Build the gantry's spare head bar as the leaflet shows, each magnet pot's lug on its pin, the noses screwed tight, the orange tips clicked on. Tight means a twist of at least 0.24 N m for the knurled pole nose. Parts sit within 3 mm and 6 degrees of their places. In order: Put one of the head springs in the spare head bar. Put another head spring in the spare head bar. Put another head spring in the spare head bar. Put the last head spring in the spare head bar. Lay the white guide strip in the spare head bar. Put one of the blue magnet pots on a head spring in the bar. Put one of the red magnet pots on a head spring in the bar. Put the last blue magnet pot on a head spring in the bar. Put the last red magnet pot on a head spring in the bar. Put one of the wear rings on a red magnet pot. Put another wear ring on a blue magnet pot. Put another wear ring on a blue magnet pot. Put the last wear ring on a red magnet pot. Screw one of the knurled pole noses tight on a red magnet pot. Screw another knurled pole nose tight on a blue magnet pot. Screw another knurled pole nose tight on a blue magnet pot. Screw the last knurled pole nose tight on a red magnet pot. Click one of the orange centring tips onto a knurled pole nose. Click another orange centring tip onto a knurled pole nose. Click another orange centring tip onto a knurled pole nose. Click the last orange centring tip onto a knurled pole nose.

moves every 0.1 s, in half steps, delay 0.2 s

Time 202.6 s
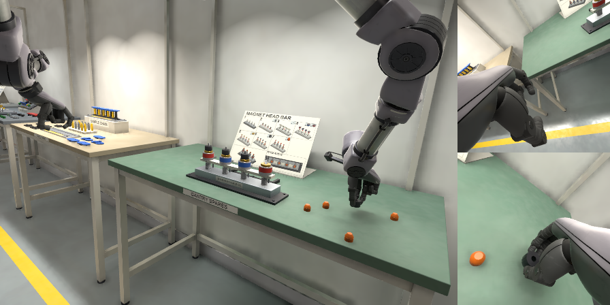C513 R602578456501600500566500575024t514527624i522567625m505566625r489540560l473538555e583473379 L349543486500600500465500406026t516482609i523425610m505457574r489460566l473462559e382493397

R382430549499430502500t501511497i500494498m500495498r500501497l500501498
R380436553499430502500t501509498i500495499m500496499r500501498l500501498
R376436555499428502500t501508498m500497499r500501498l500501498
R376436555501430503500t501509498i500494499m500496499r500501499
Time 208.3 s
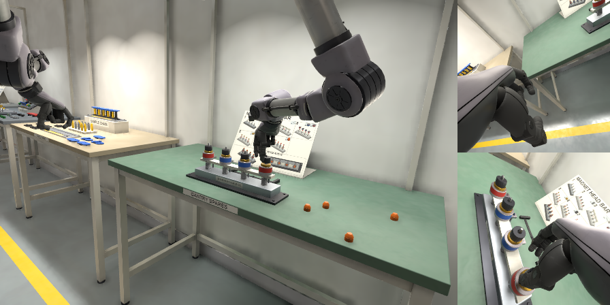C513 R530557491500600500487500599042t518514625i523572626m505571626r489540564l473538557e559497391 L349543486500600500465500406026t516482609i523425610m505457574r489460566l473462559e382493397

R534500514t496508499
R538500503
R535502489t493499500
R527504479t494495501
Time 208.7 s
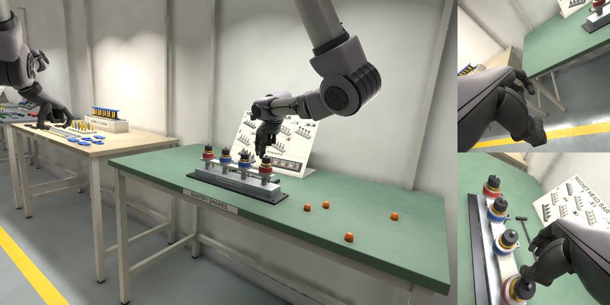C513 R534557495500600500487500599027t520529623i523572626m505571626r489540564l473538557e563495394 L349543486500600501465501406026t516482609i523425610m505457574r489460566l473462559e382493397

R517504473t494492501
R503504469t496490501
R490504470t498488502
R477504476t501488502
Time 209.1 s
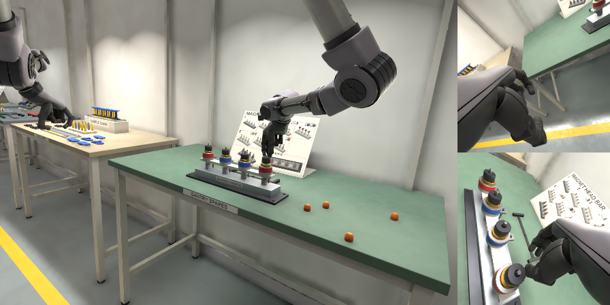C513 R539557492500600500487500599025t512531623i523572626m505571626r489540564l473538557e568491392 L349543486500600501465501406026t516482609i523425610m505457574r489460566l473462559e382493397

R467504484t504490502
R461502495t507495501
R465500507t509501501
R474500519t509505500
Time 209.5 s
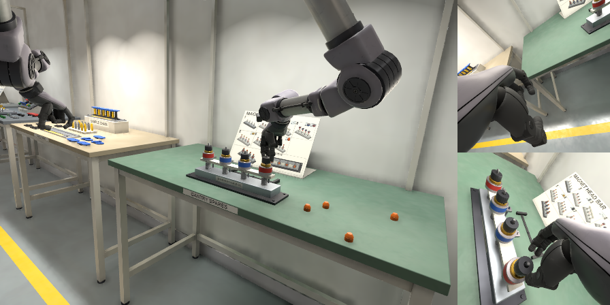C513 R535558488501600500487500599042t508515624i523572626m505571626r489540564l473538557e564494388 L349543486500600500465500406026t516482609i523425610m505457574r489460566l473462559e382493397

R486500527t506509500
R499498528t503510499
R513498525t500510499
R523500519t498507499
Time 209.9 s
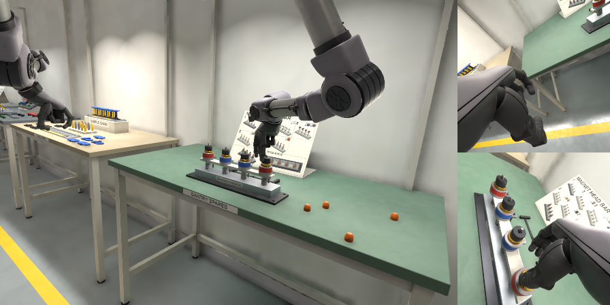C513 R530558491500600500487500599041t519516625i523572626m505571626r489540564l473538557e559497391 L348543486500600500465500406026t516482609i523425610m505457574r489460566l473462559e382493397

R532500513
R538500503
R535504489t493498500
R525506478t493495501
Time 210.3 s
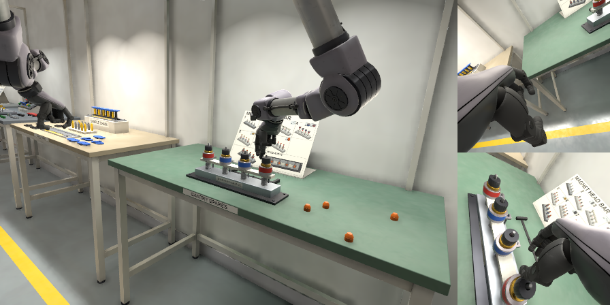C513 R534557495500600500487500599028t521528624i523572626m505571626r489540564l473538557e563495394 L348543486500600501465501406026t516482609i523425610m505457574r489460566l473462559e382493397

R515504472t494492501
R504504467t496489502
R491504469t498487502
R476504474t500487502
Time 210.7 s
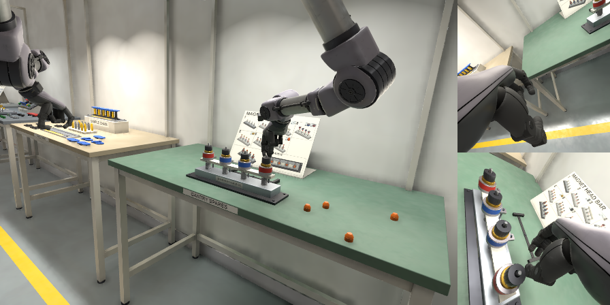C513 R539557492500600500487500599025t513531623i523572626m505571626r489540564l473538557e568491392 L349543486500600501465501406026t516482609i523425610m505457574r489460566l473462559e382493397

R474504481t504489501
R481502493t507495501
Rt508500501
Rt506504500
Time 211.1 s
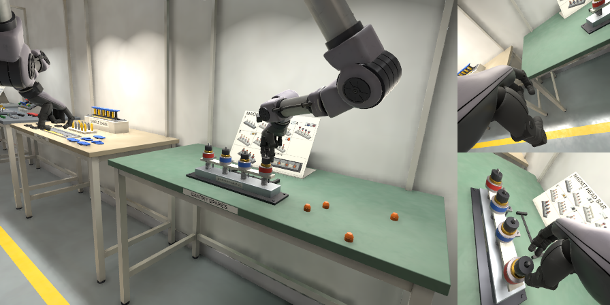C513 R535558488500600500487500599042t509515624i523572626m505571626r489540564l473538557e565493388 L349543486500600500465500406026t516482609i523425610m505457574r489460566l473462559e382493397

Rt504506500
R492500502t503508499
R479500503t502509499
R472500511t502510499
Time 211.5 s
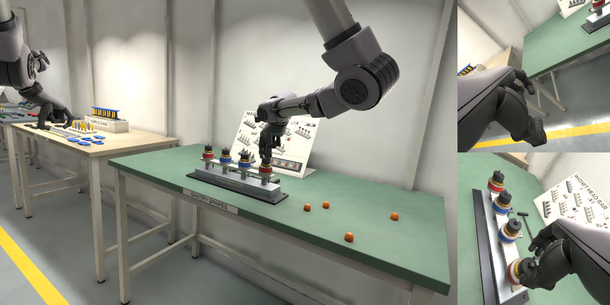C513 R535558488500600500487500599042t515514625i523572626m505571626r489540564l473538557e565493388 L349543486500600500465500406026t516482609i523425610m505457574r489460566l473462559e382493397

R474498519t502512499
R486498527t501512499
R500498531t500512499
R514500527t498510499
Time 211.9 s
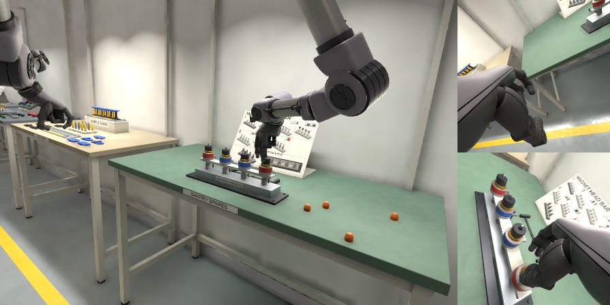C513 R530558490500600500487500599038t518518625i523572626m505571626r489540564l473538557e559497390 L349543486500600500465500406026t516482609i523425610m505457574r489460566l473462559e382493397

R525500520t497506499
R531500510t497501499
R532502501t496497500
R530502490t497495500
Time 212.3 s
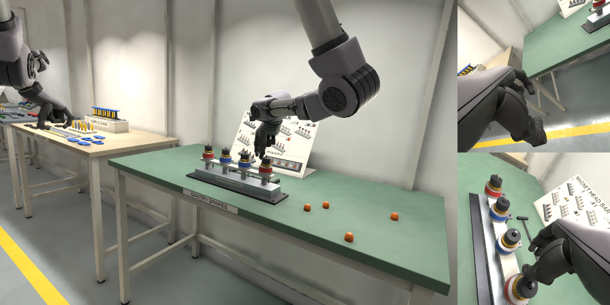C513 R533558495500600500487500599026t517530623i523572626m505571626r489540564l473538557e561496394 L349543486500600500465500406026t516482609i523425610m505457574r489460566l473462559e382493397

R523502481t497493501
R513502475t498491501
R500504469t499489502
R487504471t501488502
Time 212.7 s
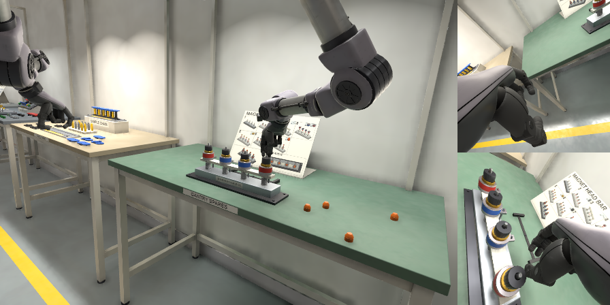C513 R538558493500600500487500599025t514531622i523572626m505571626r489540564l473538557e567492393 L349543486500600501465501406026t516482609i523425610m505457574r489460566l473462559e382493397

R475504475t502488502
R465502485t506490502
R462500497t507496501
R466498509t507502501
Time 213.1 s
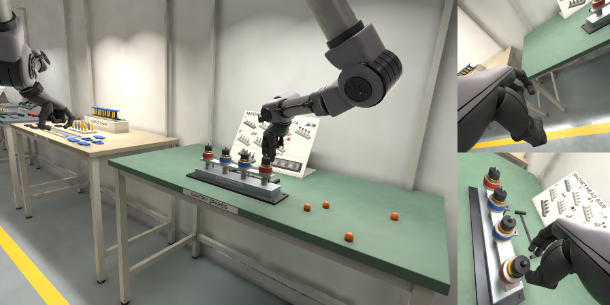C513 R537558488501600500487500599039t510517624i523572626m505571626r489540564l473538557e565493388 L349543486500600500465500406026t516482609i523425610m505457574r489460566l473462559e382493397

R474498519t505506500
R484498525t503508500
R496498528t501509499
R512500526t499509499
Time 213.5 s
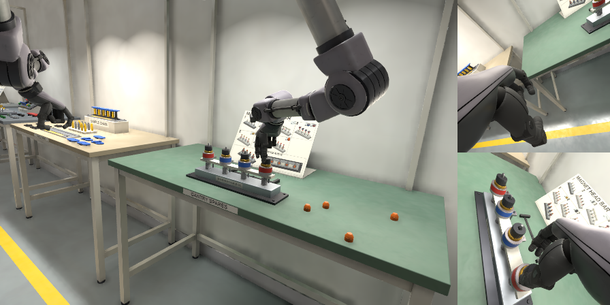C513 R530558490500600500487500599043t518514625i523572626m505571626r489540564l473538557e559497390 L349543486500600500465500406026t516482609i523425610m505457574r489460566l473462559e382493397

R524500522t497509499
R532500513t496507499
R538500503t494503499
R533504488t493498500
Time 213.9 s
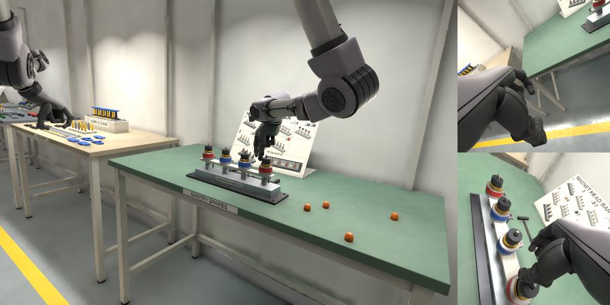C513 R532558495500600500487500599031t521526624i523572626m505571626r489540564l473538557e561496394 L348543486500600500465500406026t516482609i523425610m505457574r489460566l473462559e382493397

R527504479t493495500
R515504472t494492501
R503504469t497490502
R490504470t499488502
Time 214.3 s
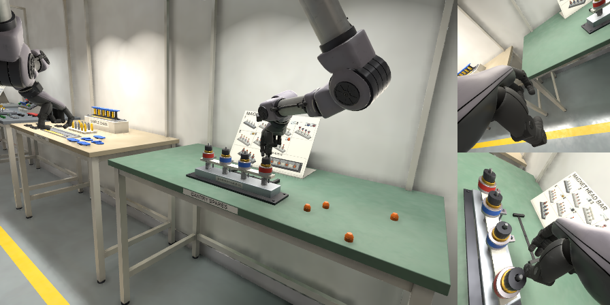C513 R538558493500600500487500599025t514531622i523572626m505571626r489540564l473538557e567492392 L349543486500600501465501406026t516482609i523425610m505457574r489460566l473462559e382493397

R476504474t501488502
R467504482t504490502
R461502495t507495501
R476500497t508498500i500502500m500503500r500500501l500500501
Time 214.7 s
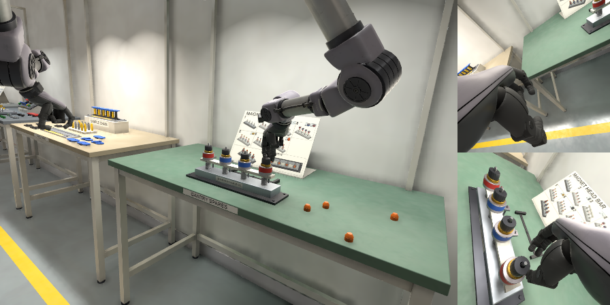C513 R537558488501600500487500599038t508519624i523572626m505571626r489540564l473538557e565493388 L349543486500600500465500406026t516482609i523425610m505457574r489460566l473462559e382493397

R503502483t508501500r500500502
R520506475t505503500i500502500l500500502
R516504482t500504500
Rt498504500
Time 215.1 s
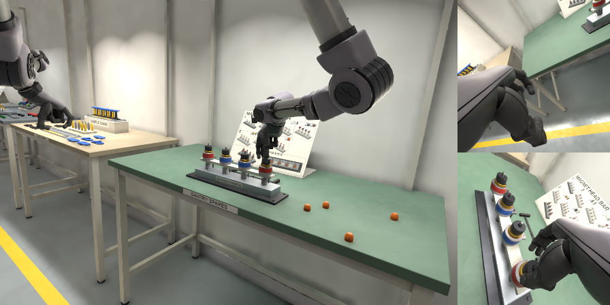C513 R534559486500600500487500599044t517514625i523574626m505574626r489540565l473538558e565493386 L349543486500600501465500406026t516482609i523425610m505457574r489460566l473462559e382493397

Rt498504500
hold
R500502500500490500500
R502502501500470500500
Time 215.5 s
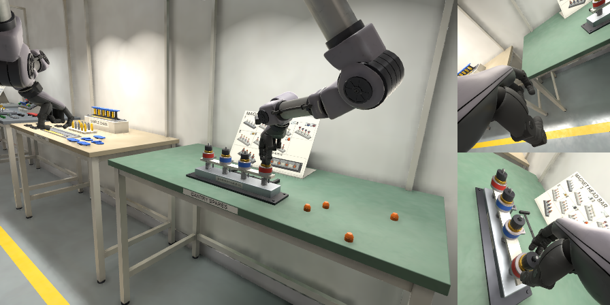C513 R535559484500600500487500599040t515519625i523574626m505574626r489540565l473538559e566492385 L349543486500600500465500406026t516482609i523425610m505457574r489460566l473462559e382493397

R503500499500444500500
R503498499500422500500
R503500499500408500500
R503500502499406502500
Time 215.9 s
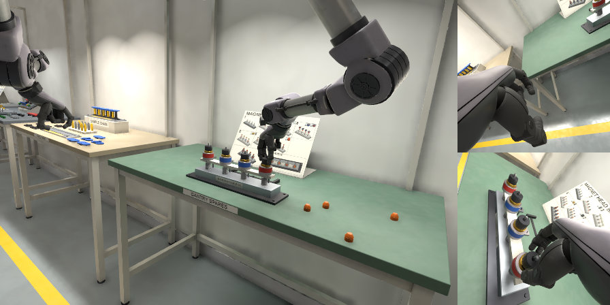C513 R535559484501600500460500592040t515519625i523574626m505574626r489540565l473538559e574485391 L349543486500600500465500406026t516482609i523425610m505457574r489460566l473462559e382493397

R502498501497406501500
R501496503497402501500
R499496502499410502500t500504500i500496500m500496500
R497496501500432504500t500505499i500497499m500497499
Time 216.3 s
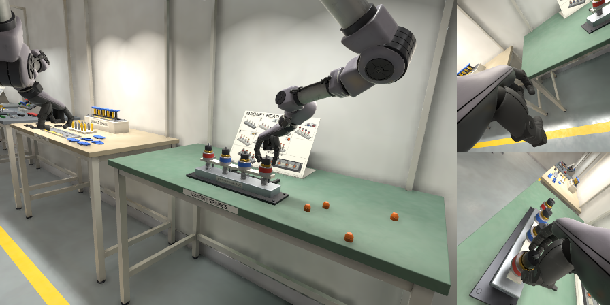C513 R536560484502600500412501548040t515519625i523574626m505574626r489540565l473538559e579478406 L349543486500600500465500406026t516482609i523425610m505457574r489460566l473462559e382493397

R498498499498454503500t501514497i499492498m500493498r500500498l500500498
R498498499497478501500t500502500i500497500m500498500r500500501l500500501
R500500500t499502501i500496501m500496501l500500501
R500500500t500506499i500499500m500497499r500500501l500500501
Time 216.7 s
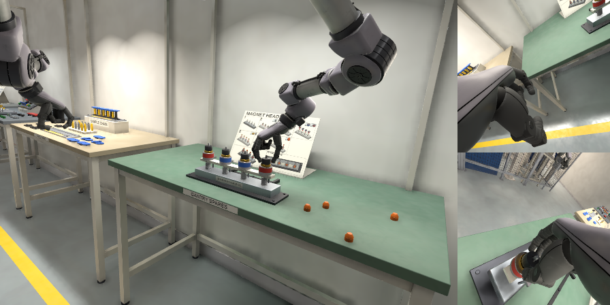C513 R536559485500600500400500506027t516527624i522569625m505569624r489541565l473538558e575481413 L349543486500600500465500406026t516482609i523425610m505457574r489460566l473462559e382493397

R500500500500500500500t502520493i499492497m500491496r500500497l500500498
Rt503532487i499486495m500485494
R500500500500512500500t503531487i499485495m500485494r500500497l500500497
R503500499500536500500t503532487i499483495m500483493r500500497
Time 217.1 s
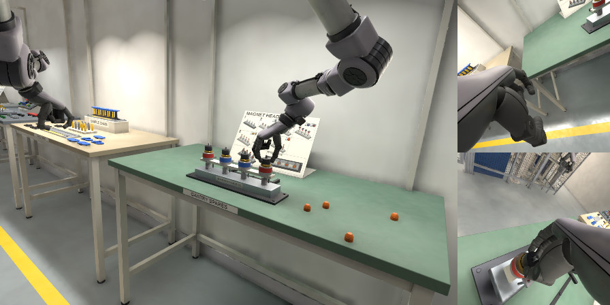C513 R536559484500600500400500505024t515529624i522568625m505568625r489541564l473538559e575481413 L349543486500600500465500406026t516482609i523425610m505457574r489460566l473462559e382493397

R504500498500560500500m500483493l500500498
R504500498501582498500r500500497l500500498
R504502498501592498500t505531487r500501497l500500498
R502500497500592500500
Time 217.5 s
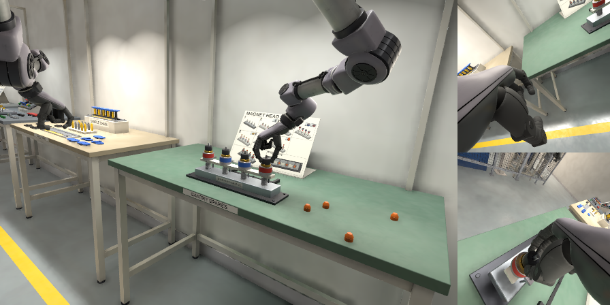C513 R536559484500600500406500535022t514530623i522567625m505568625r489541561l473538556e580477406 L348543486500600500465500406026t516482609i523425610m505457574r489460566l473462559e382493397

R501500498500592500500m500482493r500501497l500501498
R499500497503582499500
R501500498503568499500
R503500499501546498500t508531486r500501499l500501498
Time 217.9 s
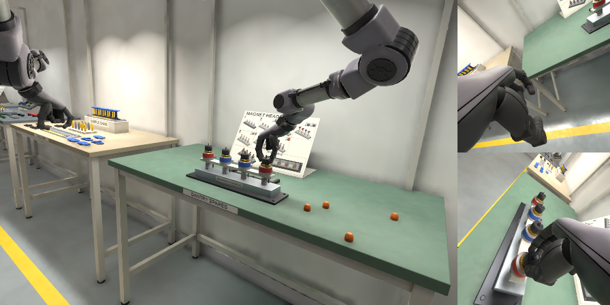C513 R535559484499600499446500584022t513530623i522567625m505568625r488542557l473538554e575484392 L348543486500600500465500406026t516482609i523425610m505457574r489460566l473462559e382493397

R504500500499522497500
hold
hold
R506500499499522497500t511531487m500481492l500501499
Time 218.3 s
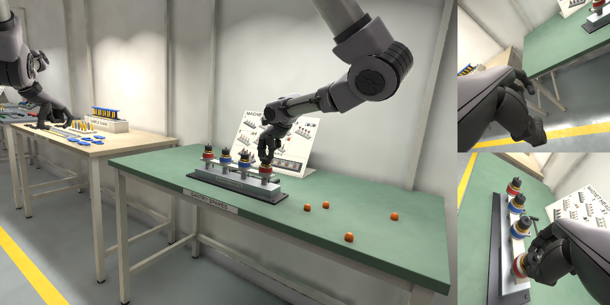C513 R535559484499600500470500595022t511530623i522567625m505568625r488543556l472539551e571488388 L348543486500600500465500406026t516482609i523425610m505457574r489460566l473462559e382493397

R504500498499542497500
R503500499499550497500
R503500499498546499500
R504500498498532499500t512532486
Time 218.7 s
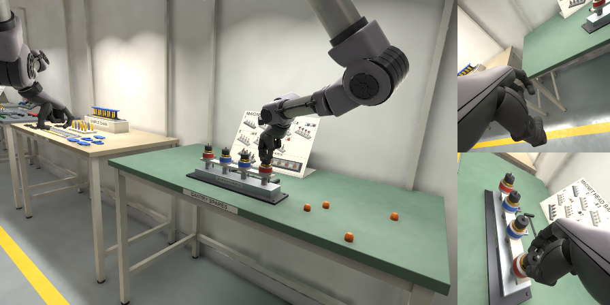C513 R535559484500600500486500599022t511530623i522567625m505569625r488543556l472540550e565493385 L348543486500600500465500406026t516482609i523425610m505457574r489460566l473462559e382493397

hold
hold
R507500497499504497500t515532486
hold
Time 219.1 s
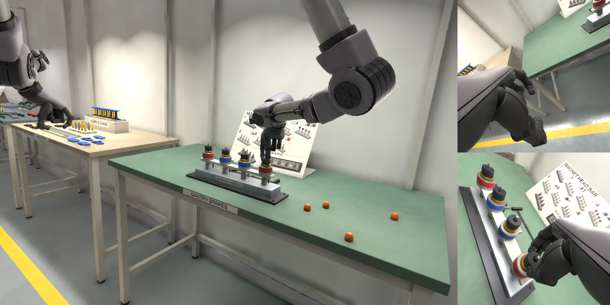C513 R534559484499600500503500600022t510530623i522566625m505569625r488543556l472540550e561495384 L348543486500600501465500406026t516482609i523425610m505457574r489460566l473462559e382493397

hold
R506500499498524499500t516532486
R504500498498540499500
R501500498500532500500
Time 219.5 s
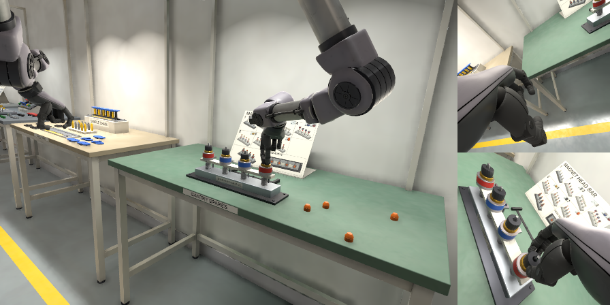C513 R534559484500600500504500600023t511530623i522567625m505568625r488543556l472540550e560496383 L349543486500600500465500406026t516482609i523425610m505457574r489460566l473462559e382493397

R499500497500516500500t511525491i499486496m500487495
Rt504509498i499495499m500495499
R499498497t500499500i500501500m500500501
Rm500501500
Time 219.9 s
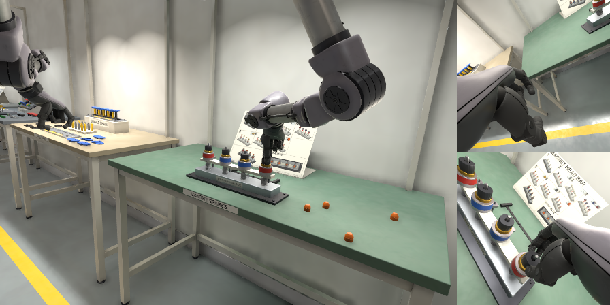C513 R535559484499600501520500598023t512530624i522568625m505567625r488543556l472540550e556498383 L349543486500600501465501406026t516482609i523425610m505457574r489460566l473462559e382493397

R499498497t501499500i500501500
R499498497498502499500m500500499
Rt501497500i500502500m500501499
R500500500t502492500i501506500m500505499r500499503l500499503
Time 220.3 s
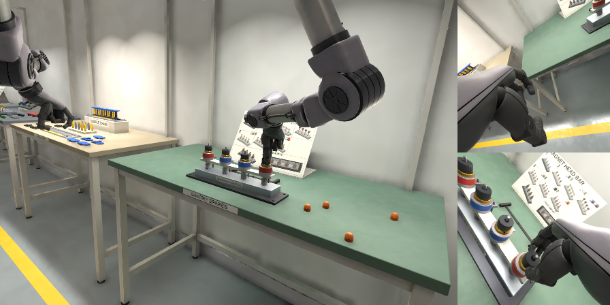C513 R535559484499600500522500598028t512528624i523570625m505570626r488543556l472540550e556498383 L349543486500600500465500406026t516482609i523425610m505457574r489460566l473462559e382493397

Rt502491500i501508499m500508499r500498506l501498505
Ri501506500m500506500r500497507l501497506
R500496500t501497500i500501500m500501500r500499506l500499505
R500476500i500498500m500498500r500500504l500500504
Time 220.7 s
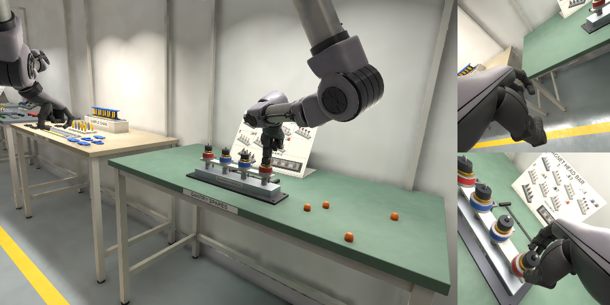C513 R535559484500600500522500598042t514520624i523577625m505577625r488541560l473539554e556499383 L349543486500600500465500406026t516482609i523425610m505457574r489460566l473462559e382493397

R505458496i500497500
R528460477500504500500r500500502
R553478456500508500500t501501500
R573522439500510500500t501503500i500497500m500496500
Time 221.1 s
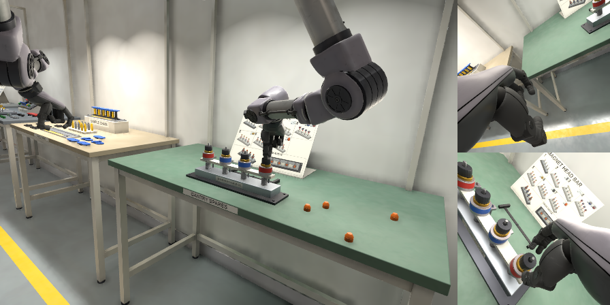C513 R536553483500600500522500598043t514518624i523576625m505576625r489540565l473538559e562494382 L349543486500600500465500406026t516482609i523425610m505457574r489460566l473462559e382493397

R579560434500512500500t501508499i500496499r500500499
R578582431500512500500t500500501i500499500m500500501r500499500
R578586431500512500500t500499500m500500501r500499500
R578584435500512500500t501510498i500495499m500494498r500500499l500500499
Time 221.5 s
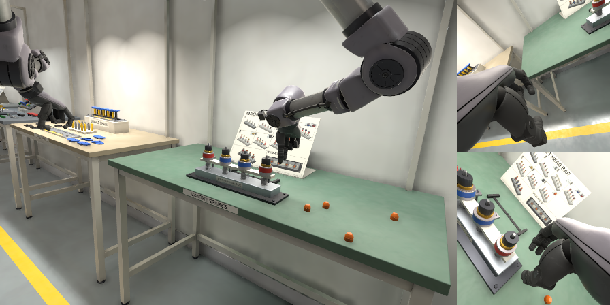C513 R550559471500600500530500595035t515523623i523573625m505573625r489540566l473538559e574483375 L349543486500600500465500406026t516482609i523425610m505457574r489460566l473462559e382493397

R569574442500510500500t500501500i500499500m500498499r500501500l500500501
R551556456500508500500t500504500i500498500m500497499l500499500
R531534472t499494501i500502501m500503501r500500501l500500501
R514516490500502500500
